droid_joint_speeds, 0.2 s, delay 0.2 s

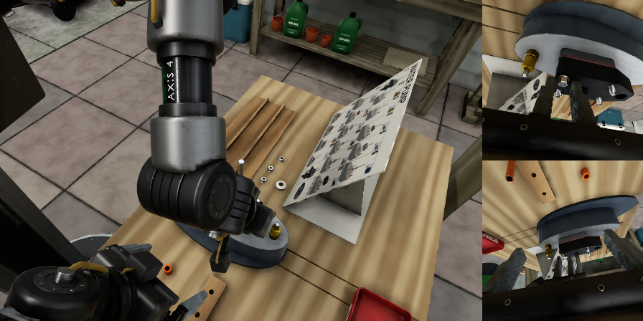R joints 87 27 -97 119 -48 -16 102, 469 -9 992, 17 56 -81, -96 29 0, 110. L joints 106 -8 -138 87 -69 15 -102, 543 159 948, 8 46 -88, -98 18 0, 22. Torso joints 789. Base. Camera 602 -128 1468, -18 61 -77, 94 34 5

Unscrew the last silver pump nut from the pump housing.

[0.00, 0.00, 0.00, 0.00, 0.00, 0.00, 0.00, 0.00, 0.00, 0.00, 0.00, 0.00, 0.00, 0.00, 0.00, 1.00, 0.000, 0.000, 0.000, 0.00]
